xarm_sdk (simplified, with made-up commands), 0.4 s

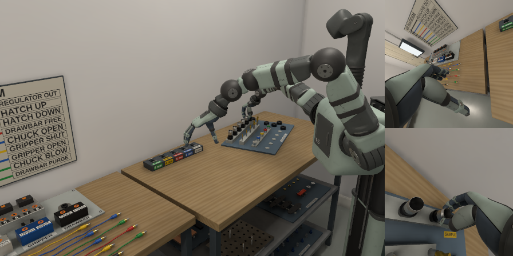R 266 -826 934, 0 1 -100, 55 -84 -1, 18, tips 13 24 104, 20 55 105, 5 55 106, -8 34 49. L 570 72 1155, 0 0 -100, -100 0 0, 81, tips 13 10 103, 18 -89 104, 3 -89 105, -11 -90 102. Base. Camera 594 1081 1579, 1 -94 -35, -100 0 -3
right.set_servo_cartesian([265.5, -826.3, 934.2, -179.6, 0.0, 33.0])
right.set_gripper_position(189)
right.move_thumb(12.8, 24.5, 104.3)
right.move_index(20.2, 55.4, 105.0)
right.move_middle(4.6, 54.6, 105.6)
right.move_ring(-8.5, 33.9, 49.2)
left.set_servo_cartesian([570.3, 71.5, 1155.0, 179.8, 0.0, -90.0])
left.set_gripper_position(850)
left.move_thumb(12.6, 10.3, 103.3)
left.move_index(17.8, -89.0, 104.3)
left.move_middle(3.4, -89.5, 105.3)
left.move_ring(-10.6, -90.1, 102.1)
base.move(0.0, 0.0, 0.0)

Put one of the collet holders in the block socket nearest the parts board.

right.set_servo_cartesian([276.7, -816.2, 996.1, -179.6, -0.1, 32.3])
right.set_gripper_position(30)
right.move_thumb(15.1, 42.9, 97.8)
right.move_index(18.2, 45.3, 102.0)
right.move_middle(4.7, 45.0, 101.5)
right.move_ring(-8.5, 35.7, 47.3)
left.set_servo_cartesian([570.0, 71.8, 1155.1, 179.9, 0.0, -90.0])
